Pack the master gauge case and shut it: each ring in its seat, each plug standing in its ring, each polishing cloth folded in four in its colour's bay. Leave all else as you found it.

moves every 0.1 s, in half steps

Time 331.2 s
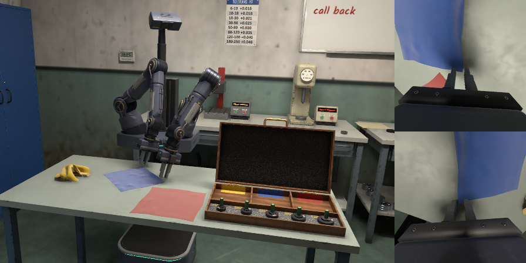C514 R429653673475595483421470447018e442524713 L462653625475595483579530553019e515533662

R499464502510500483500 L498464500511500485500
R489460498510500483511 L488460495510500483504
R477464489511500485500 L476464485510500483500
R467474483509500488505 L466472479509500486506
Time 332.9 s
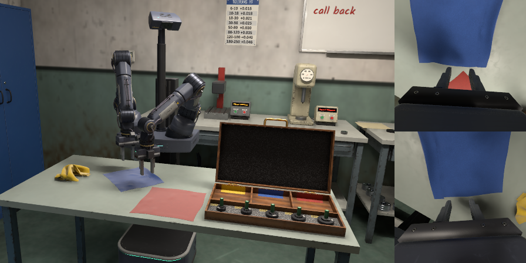C514 R410643662500600500417500444042e399515696 L444643612500600500583500556042e495540653

R495530497 L495526497
R492544494 L493544496
R492552494 L490552494
R495548495500500500500 L493548497
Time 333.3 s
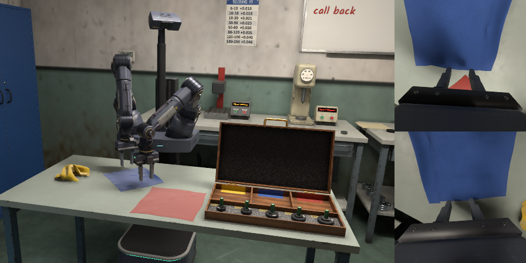C514 R409650660500600500417500444042e400520689 L443650611500600500583500556042e493546650

R497536497 L498536499
R500524498 L499524502
R500516500 L499516504
R498510500 L499510502
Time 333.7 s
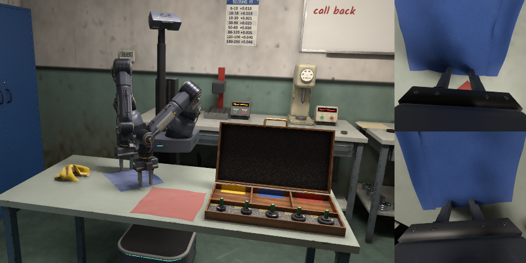C514 R409658659500600500417500444042e401525685 L443658611500600500583500556042e491549648

R498508500 L500506502
hold
R498508500500500500493 L500504502500500500493
hold
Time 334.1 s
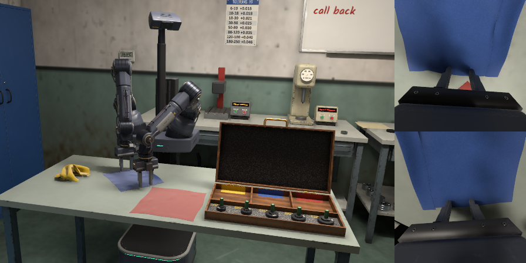C514 R409658659500600500417500444042e401525684 L443658611500600500583500556042e491550648

hold
R499508502500500500504
hold
hold
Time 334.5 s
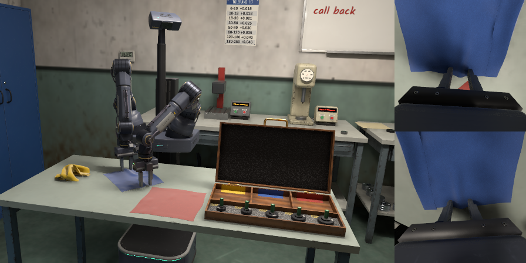C514 R409658659500600500417500444036e401525684 L443658611500600500583500556036e491550648

R500508502500500500495 L500504502500500500495
hold
R500508502500500500494
hold
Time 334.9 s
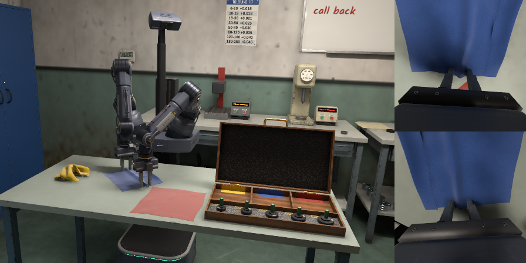C514 R409658659500600500417500444031e401525684 L443658611500600500583500556031e491550648

R499508502500500500494 L500504502500500500494
hold
R499508504500500500494 L500504502500500500495
hold
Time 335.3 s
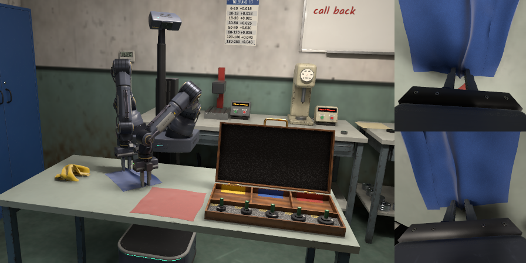C514 R409658659500600500417500444020e401525684 L443658611500600500583500556021e491550648

R499508504500500502494 L500504502500500500494
hold
R499508502502500500495 L501504504500500500495
hold
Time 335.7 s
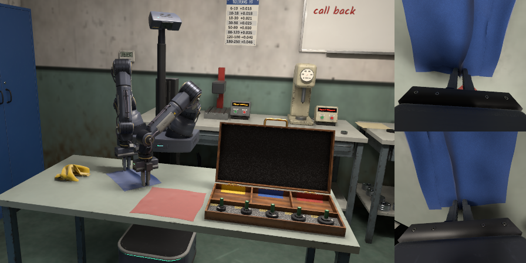C514 R409658659500600500417500444010e401525684 L443658611500600500583501556011e491550648

R499508502500500500500
R499508502500500500497 L500504502502500500497
L500504502502500500497
hold
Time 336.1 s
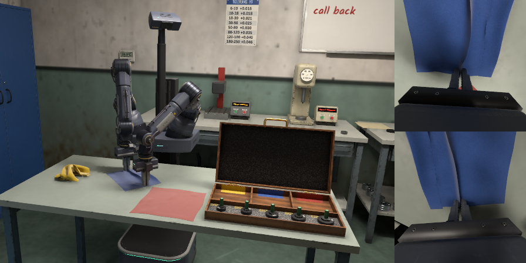C514 R409658659500600500417500444005e401525684 L443658611500600500583500556006e491550647

hold
L500504502500500500495
hold
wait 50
R499504504 L499500504
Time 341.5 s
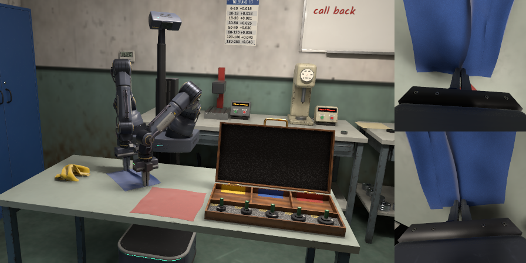C514 R409658659500600500417500444005e401525684 L443658611500600500583500556002e491550648

R499500502 L499498504
R499498502500500500495 L501494504
R499492502 L501490504
R499484504 L499482502
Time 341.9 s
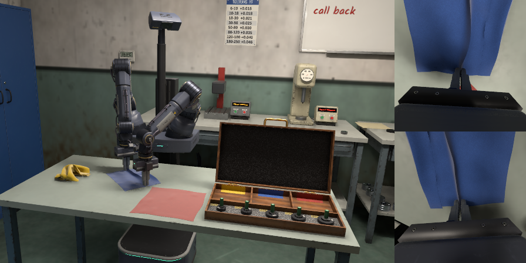C514 R409657659500600500417500444002e401525685 L443657611500600501583500556002e492549648

R501476504e506484517 L499478502
R500470502e503480522 L498472500
R498464500e495478524 L499466502
R498464500e491478523 L496462501
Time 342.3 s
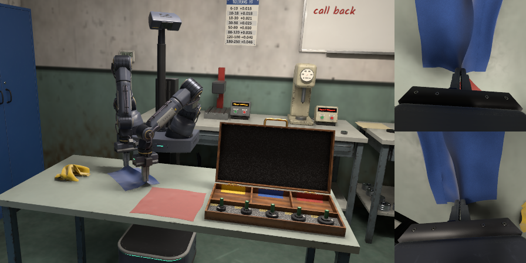C514 R409650659500600500417500444002e400521689 L442650611500600500583500556002e492546649

R498464500e491478523 L496462499
R493462497500500502500e489480523 L493460496498500500500
R486456493499500502500 L488454495
R481452490499500502500 L482450492499500502500
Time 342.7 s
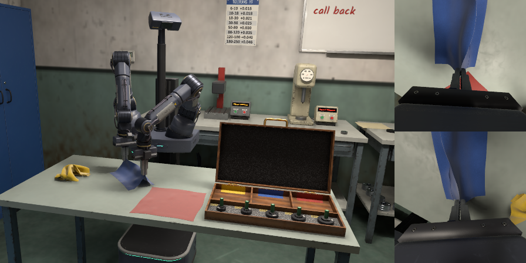C514 R407642658499600500417499444002e398516695 L441642610499600500583501556002e493542652

R477450489499500502500 L477448489
R474450486499500504500 L476448487499500502500e499494504
R474448486497500505500 L476446487497500503500
R476448485 L476446485497498505500
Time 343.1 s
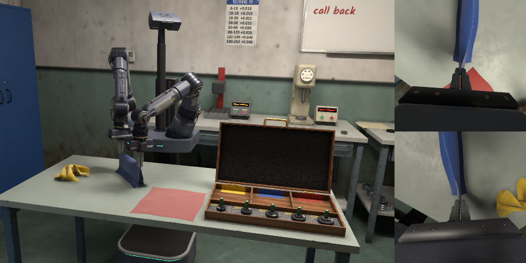C514 R402631655497600498417497444002e394511702 L436631607497600498583504556002e492540653

R474450488497500503500 L472450484
R467460483497500505500 L467462481499500502500
R462468478 L462472476497502503500
R455480474499500504500 L457480473497500505500
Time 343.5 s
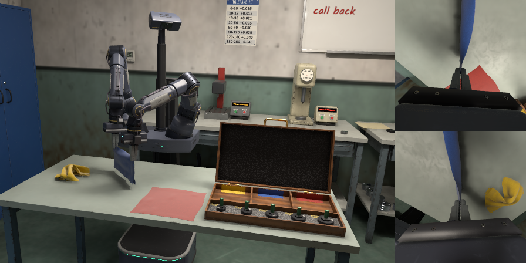C514 R395624650495600497418494444002e390508706 L429624602495600497583506556002e489539653

R452486470497500505500 L452486472497500505500
R450490471 L450488471497500503500
R450490473497500503500 L452488470497500503500
R458490477497500503500 L459490475497500503500
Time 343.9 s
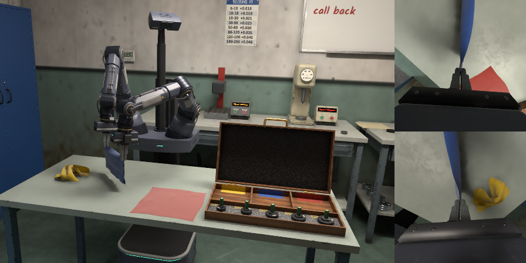C514 R384622644492600495418491444002e386509705 L419621596492600495582509556002e480544651

R469492483 L469492483
R486496493499500502500 L486496493499500502500
hold
R502498501
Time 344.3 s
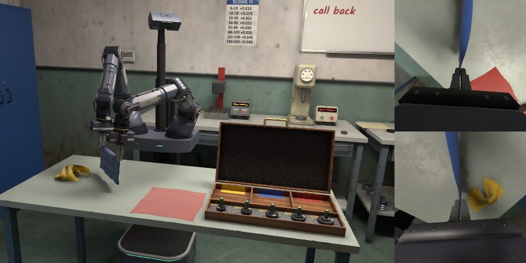C514 R382621642491599494418490444002e385510704 L416621594491599495582510556002e477547650

hold
L500498502
hold
hold
